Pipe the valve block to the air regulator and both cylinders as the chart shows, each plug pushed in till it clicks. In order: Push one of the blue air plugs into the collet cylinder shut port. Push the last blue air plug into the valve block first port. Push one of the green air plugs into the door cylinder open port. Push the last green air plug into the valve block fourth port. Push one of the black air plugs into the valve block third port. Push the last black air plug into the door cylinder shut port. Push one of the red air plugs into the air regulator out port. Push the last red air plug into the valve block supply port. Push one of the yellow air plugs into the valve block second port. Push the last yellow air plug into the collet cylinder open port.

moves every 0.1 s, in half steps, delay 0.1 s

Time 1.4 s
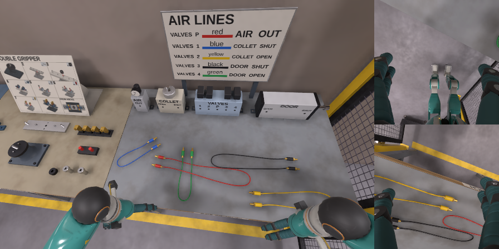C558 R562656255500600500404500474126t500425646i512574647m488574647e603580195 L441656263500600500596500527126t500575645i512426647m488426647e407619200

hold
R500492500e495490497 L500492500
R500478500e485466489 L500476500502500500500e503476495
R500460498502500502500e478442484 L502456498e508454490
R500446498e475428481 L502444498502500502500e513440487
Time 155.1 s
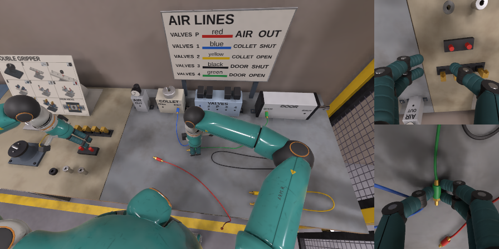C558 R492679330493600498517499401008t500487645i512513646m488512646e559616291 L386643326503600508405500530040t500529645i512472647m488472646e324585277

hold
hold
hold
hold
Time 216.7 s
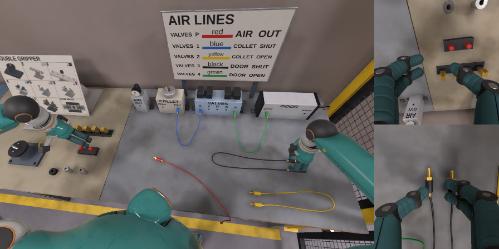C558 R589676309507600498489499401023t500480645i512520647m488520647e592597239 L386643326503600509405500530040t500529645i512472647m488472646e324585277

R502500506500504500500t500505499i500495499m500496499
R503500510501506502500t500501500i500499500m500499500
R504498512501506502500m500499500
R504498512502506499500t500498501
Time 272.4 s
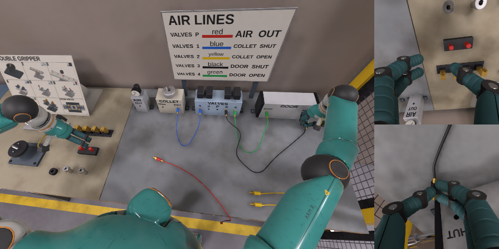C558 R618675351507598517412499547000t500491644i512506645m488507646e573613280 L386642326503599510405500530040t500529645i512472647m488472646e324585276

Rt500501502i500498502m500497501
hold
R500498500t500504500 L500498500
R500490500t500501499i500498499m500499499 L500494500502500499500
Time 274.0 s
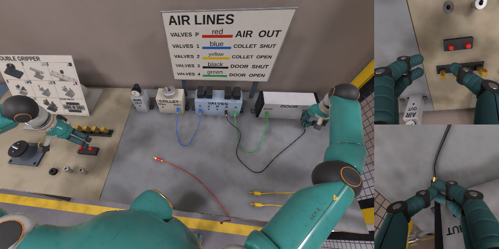C558 R618674352507598517412499547000t500494645i512503646m488503646e579615275 L386642326503599510404499530040t500529645i512472647m488472646e323586276

Re512512493 Le500508503
hold
Re511510494 Le500508503
hold
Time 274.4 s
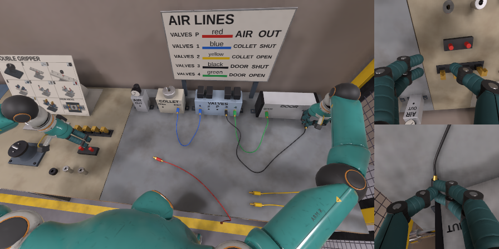C558 R618674351507598516412499547000t500494645i512503646m488503646e581617275 L386642326503600510405500530040t500529645i512472647m488472646e323587277

Re509508495 Le500510503
hold
Re508510497 Le500508503
R500496500
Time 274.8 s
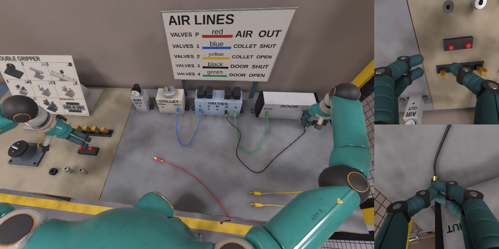C558 R618674352507598517412499547000t500494645i512503646m488503646e583618273 L386642326503599510404499530040t500529645i512472647m488472646e323589277

R499506498
Re505502496 Le500504500
hold
hold
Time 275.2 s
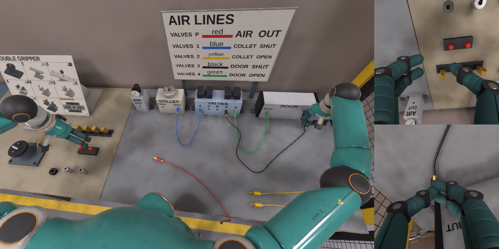C558 R618674351507598517412499547000t500494645i512503646m488503646e584619273 L386642326503599510404500530040t500529645i512472647m488472646e323590277

hold
hold
hold
hold
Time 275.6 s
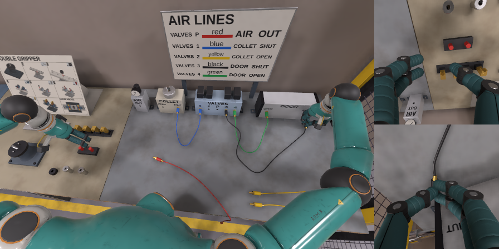C558 R618674351507598517412498547000t500494645i512503646m488503646e584619273 L386642326503599510404499530040t500529645i512472647m488472646e323590277

R500502500498498501500 L500502500
R503502500494496502500t500499500i500501500m500501500
R503502500492496503500t500494500i500508500m500508500
R501502502492496503500t500488501i500514501m500514501
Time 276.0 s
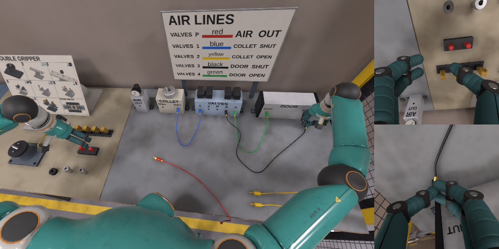C558 R619674351505599514411499545000t500492645i512505646m488504646e583619276 L386642326503599510404500530040t500529645i512472647m488472646e323590277

R503504500492496503500t500488501i500514501m500514501
R503502500494496502500m500510500
R501502502494496502500t500496500e485500527
R501502502494496502500
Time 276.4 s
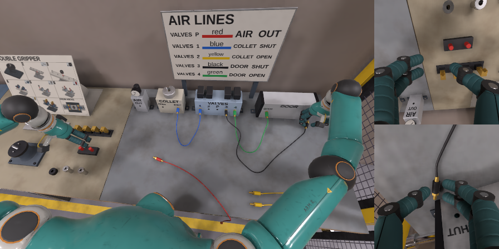C558 R619675351503600509409499542020t500481646i512518647m488518647e579618282 L386642326503599510404499530040t500529645i512472647m488472646e323590277

Rm500501500
hold
hold
hold
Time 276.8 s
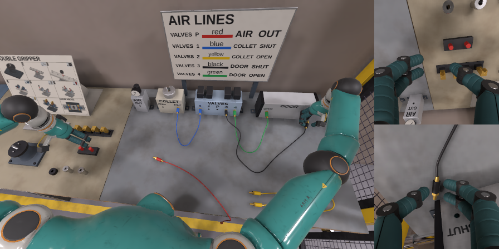C558 R619675352502600508409499541021t500480646i512518647m488518646e578618284 L385642326503599510404499530040t500529645i512472647m488472646e323590277

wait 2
R500498500
R500494500
R500492500
R500494500
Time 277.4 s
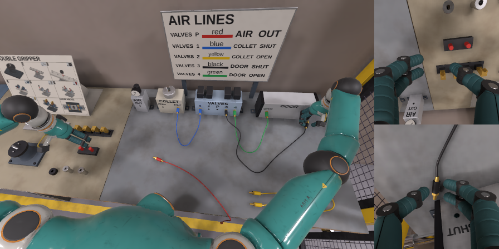C558 R619674352502600508409499541021t500480646i512518647m488518646e578618284 L386642326503599510404500530040t500529645i512472647m488472646e323590277

hold
hold
hold
R500504500
R501510502498502501500
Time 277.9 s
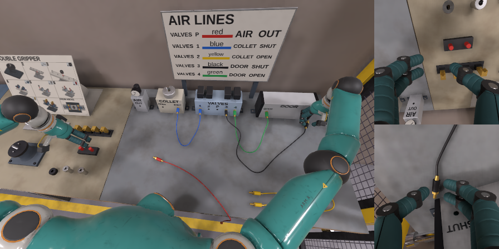C558 R619673352502600508409499541021t500480646i512518647m488518646e578618284 L386642326503599510404500530040t500529645i512472647m488472646e323590277

R501514502500504503500
R500514500501504502500
R500514497
R502514499
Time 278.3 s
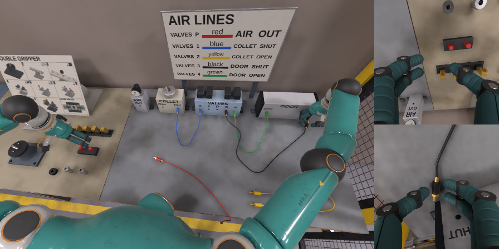C558 R619676352501600508410498543021t500480646i512518647m488518646e577619285 L385642326503599510404500530040t500529645i512472647m488472646e323590277

R500512500
R498510501
R500506500
hold
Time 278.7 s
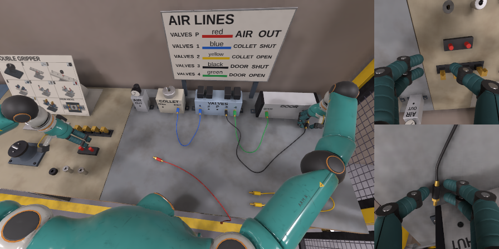C558 R619679352501600508410498544021t500480646i512518647m488518646e577620285 L385642326503599510404500530040t500529645i512472647m488472646e323590277

Rt500505500i500495500m500496500
Rm500495500
Rt500505500i500494500
Rt500505500i500494500m500495500
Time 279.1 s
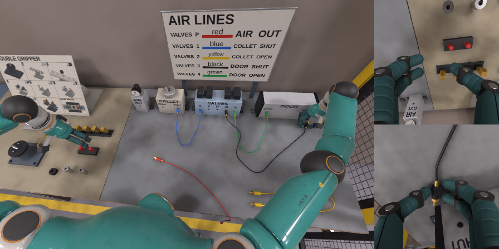C558 R619678352501600508410498544014t500485646i512516647m488515647e577620285 L385642326503599510404500530040t500529645i512472647m488472646e323590277

R503504500t500505500i500494499m500495500
Rt500505500i500493499m500495500
Rt500501500i500493499m500499500
R502504499499500498500t500503499i500497499m500498499
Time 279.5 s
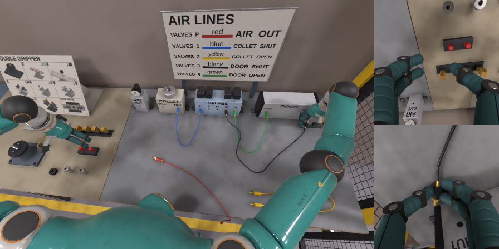C558 R619678352501600508410497544008t500487646i512513647m488512647e576620286 L385642326503599510404500530040t500529645i512472647m488472646e323590277

Rt500506497i500495498m500496498
Rt500510496i500494497m500494497
Rt500509496
Rm500494498
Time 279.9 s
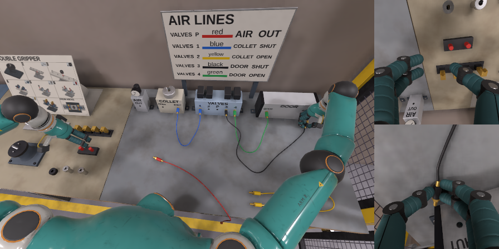C558 R619679352501600508410498544007t500488646i512513647m488511646e576620285 L385642326503599510404500530040t500529645i512472647m488472646e323590277

Ri500493498
hold
hold
R502498499
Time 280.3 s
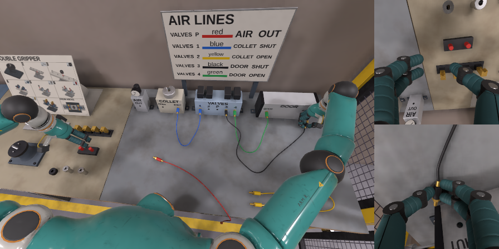C558 R619679352501600508410498544007t500489645i512513647m488512647e576620285 L385642326503599510404500530040t500529645i512472647m488472646e323590277

R503492498
R502486499
R499484498t500505498i500495498m500495499
R498486497
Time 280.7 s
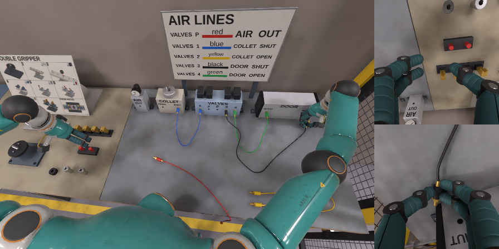C558 R619676351502600508410498544007t500488645i512513647m488512647e577619284 L386642326503599510404500530040t500529645i512472647m488472646e323590277

R498488497
R499492498t500506498
hold
hold
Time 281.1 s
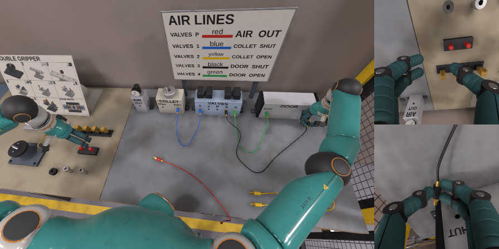C558 R619674351502600507410498544007t500488646i512513647m488511647e578618283 L386642326503599510404500530040t500529645i512472647m488472646e323590277

hold
R500498500500498500500
R497496500500494497500
R496494498499488496500
R496494498499484496500
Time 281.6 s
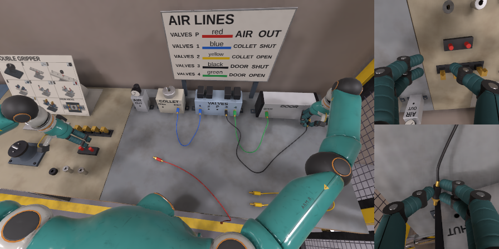C558 R618674351503600508409499541007t500488646i512513647m488511647e579618282 L386642326503599510404500530040t500529645i512472647m488472646e323590277

R496494498499482496500
R496492498499482496500
R493490498498482494500
R493492498498482494500
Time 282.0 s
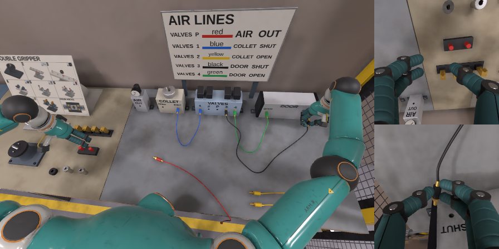C558 R618672350505600507404503528007t500488646i512513647m488511647e581617279 L386642326503599510404500530040t500529645i512472647m488472646e323590277

R494492499499482496500
R494492499499482496500
R493492500499482496500
R494494499499482496500
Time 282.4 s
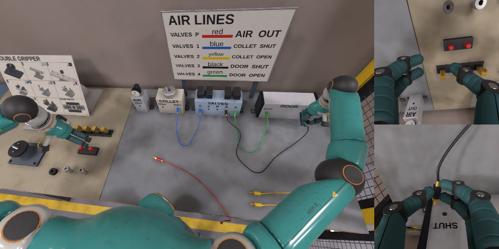C558 R616670350508599507401507515007t500488646i512513647m488511647e582617277 L386642326503599510404500530040t500529645i512472647m488472646e323590277

R494494499499482496500
R494492499498482494500
R492492499499484496500
R492494499500488497500
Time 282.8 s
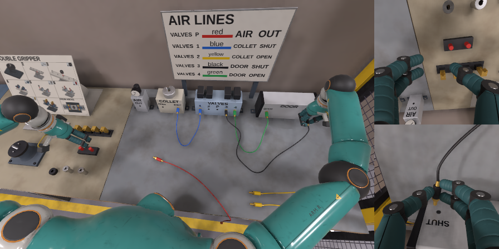C558 R615669350511599508401511501007t500488646i512513647m488511647e584616275 L386642326503599510404500530040t500529645i512472647m488472646e323590277

R494496499
R497494500
R498496501
hold
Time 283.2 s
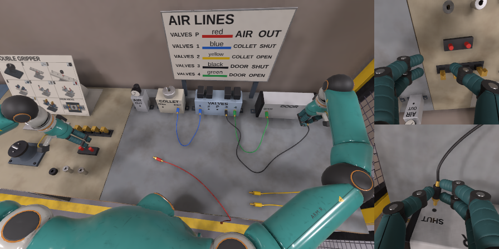C558 R614668350512599508401512498007t500488646i512513647m488511647e584616274 L386642326503599510404500530040t500529645i512472647m488472646e323590277

hold
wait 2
R501500504
R500500507
R500500507
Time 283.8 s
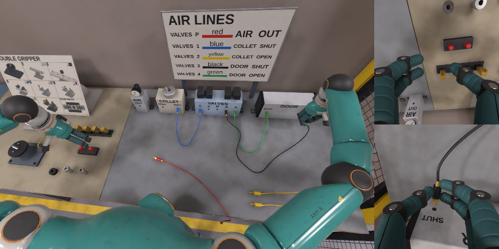C558 R614668350512599508401512498007t500488646i512513647m488511647e584615275 L386642326503599510404500530040t500529645i512472647m488472646e323590277

R501500504
R501500504
R502500506
R500500507
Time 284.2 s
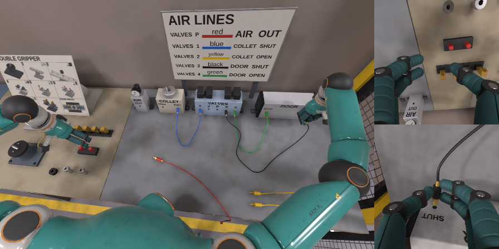C558 R614668352512599508401512498007t500488646i512513647m488511647e583616277 L386642326503599510404499530040t500529645i512472647m488472646e323590277

R500500507
R502500506
R502500506
R500500507
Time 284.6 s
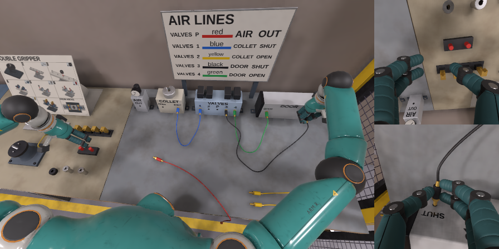C558 R614668353512599508401512498007t500488646i512513647m488511647e582616279 L386642326503599510404500530040t500529645i512472647m488472646e323590277

R499500506
R501500504
R502500506
R500500507
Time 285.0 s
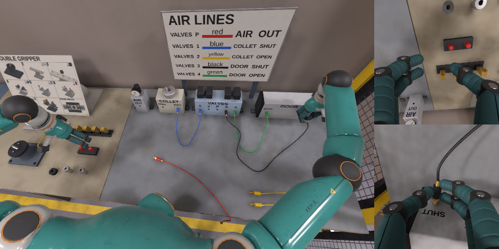C558 R615668354512599508401512498007t500488646i512513647m488511647e581616280 L386642326503599510404500530040t500529645i512472647m488472646e323590277

Rt500507497i500494498m500495498
Rt500508496m500494497
hold
Ri500493497
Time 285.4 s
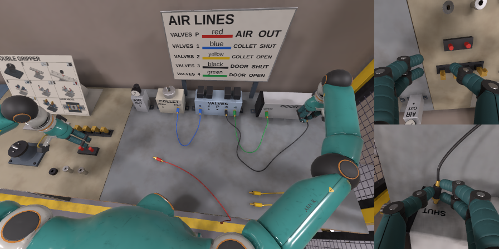C558 R615668354512599508401512498007t500488646i512513647m488512647e580616281 L386642326503599510404500530040t500529645i512472647m488472646e323590277

hold
hold
R499500506
R500500507
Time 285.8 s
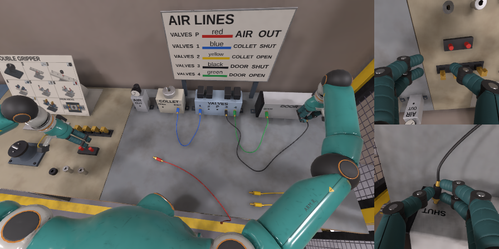C558 R615668355512599508401512498006t500489645i512513647m488512647e580616281 L386642326503599510404500530040t500529645i512472647m488472646e323590277

hold
hold
hold
R498500501t500514494i500488496m500489496
Ri500489496
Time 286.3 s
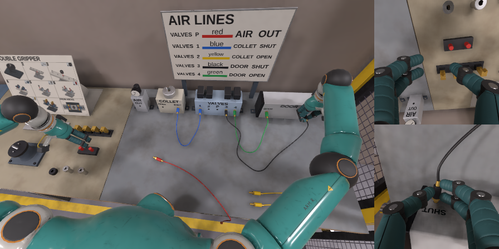C558 R615668355512599508401512498006t500489645i512513647m488511647e580616282 L386642326503599510404500530040t500529645i512472647m488472646e323590277

Rt500505498i500496499m500496499
Rt500499500i500501500m500501500
Rt500497500i500503500m500503500
R500502500t500496500i500504500m500504500
